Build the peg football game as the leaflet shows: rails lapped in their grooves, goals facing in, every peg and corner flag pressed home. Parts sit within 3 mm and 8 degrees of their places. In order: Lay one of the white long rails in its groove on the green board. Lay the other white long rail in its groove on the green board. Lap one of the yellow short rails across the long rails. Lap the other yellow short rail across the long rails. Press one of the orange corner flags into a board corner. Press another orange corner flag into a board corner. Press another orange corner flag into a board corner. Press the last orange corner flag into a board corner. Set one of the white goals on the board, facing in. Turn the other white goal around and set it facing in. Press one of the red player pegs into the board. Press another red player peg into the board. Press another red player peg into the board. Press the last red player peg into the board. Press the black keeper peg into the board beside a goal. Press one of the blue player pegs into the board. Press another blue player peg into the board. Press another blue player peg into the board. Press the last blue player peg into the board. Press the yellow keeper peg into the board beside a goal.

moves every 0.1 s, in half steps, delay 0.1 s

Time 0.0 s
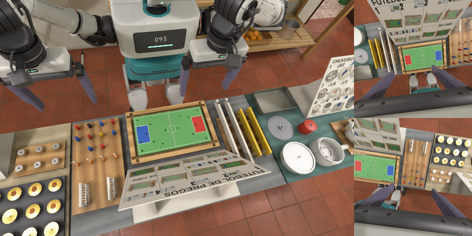C563 R432618314500600500403500476128e385574369 L529616331501600500403501476128e575582380

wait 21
L506506498500500500497
L512512497500500500490e510498508
L522520496e516494514
L528526495e521494519
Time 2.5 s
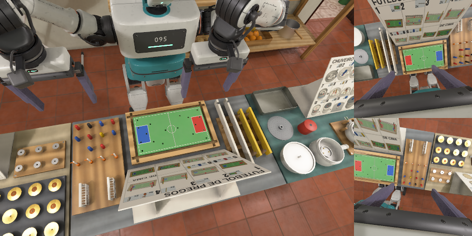C563 R432618314500600500403500476128e385574369 L532618331501600500403501476118e577582382

L538538494500500500490e529496524
L546546492500500500478
L552548493
L553552490500500500488e540524512
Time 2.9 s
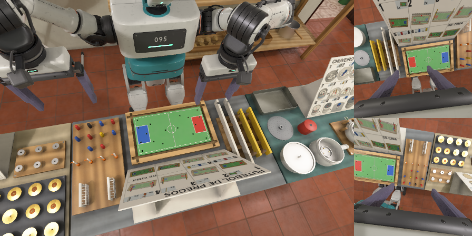C563 R432618314500600500403500476128e385575369 L540626329501600500403501476096e582583385

L553554490
L556552492500500500488
L556552492
L555552490500500500488
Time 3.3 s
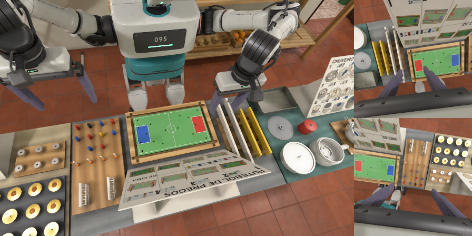C563 R432618314500600500403500476128e385574369 L552638327500600500403500476072e591589387

L553554490
L553554490500500500488e526524512
L551554491
L549554491499498498492
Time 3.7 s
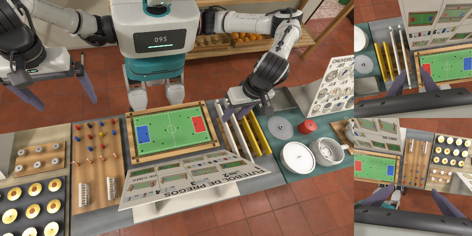C563 R432618314500600500403500476128e385575369 L563650325500600501403500476048e598595389

L546560494
L538564496500500500497
L524564498
L512562497
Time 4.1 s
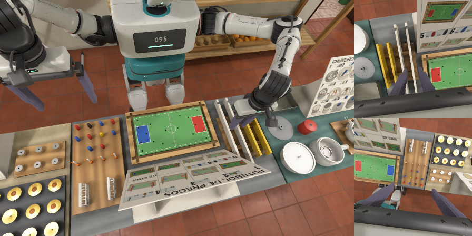C563 R432618314500600500403500476128e385575369 L572663324500600501403500475037e603602391

L506554498e507516502
L502542499
L500528500
L499518498
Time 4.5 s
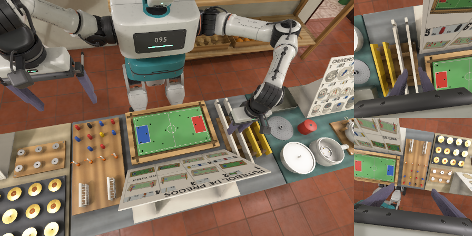C563 R432618314500600500403500476128e385575369 L573674323500600501403500475037e605606391

hold
L500502500
hold
hold
hold
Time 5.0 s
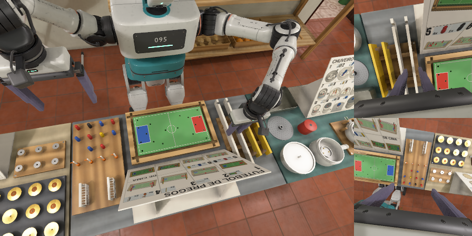C563 R432618314500600500403500476128e385575369 L574676323500600501403500475037e605608391

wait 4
L500504500500500500503
L500510500500500500495
L498518501
L498526501500500500492
L500530500
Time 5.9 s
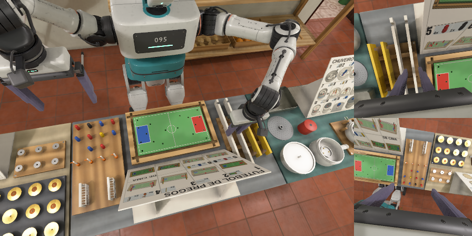C563 R432618314500600500403500476128e385575369 L573678323500600501403500475029e606609391

L500530500
L500528500
L500526500498500499497
L500518500
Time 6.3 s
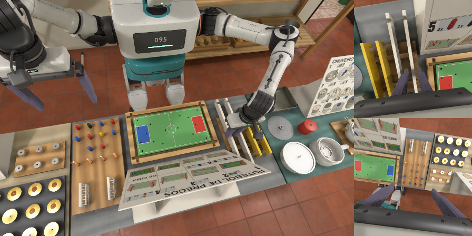C563 R432618314500600500403500476128e385575369 L573684323500600501403501475029e606611390

L500512500500500500500
hold
hold
hold
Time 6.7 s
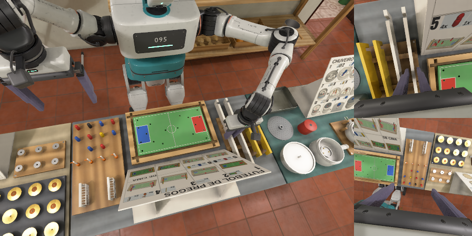C563 R432618314500600500403500476128e385575369 L573687323501600500403501475026e606612390

L500500500500500500474
hold
hold
hold
hold
